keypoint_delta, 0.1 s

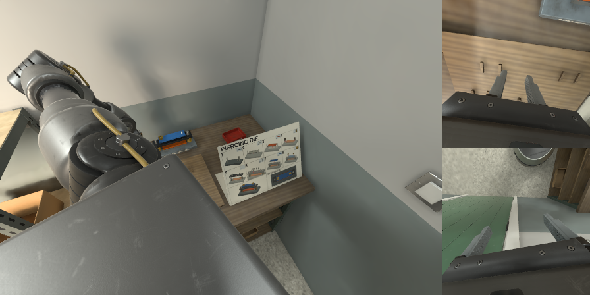R 574 363 -60, 0 100 0, -62 0 78, 110. L -361 697 496, 1 100 -1, 95 -1 31, 39. Base. Head 52 48. Camera 802, 0 74 67, 100 0 0

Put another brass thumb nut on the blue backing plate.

R500500500 L495506468496500508504500489 B500500500
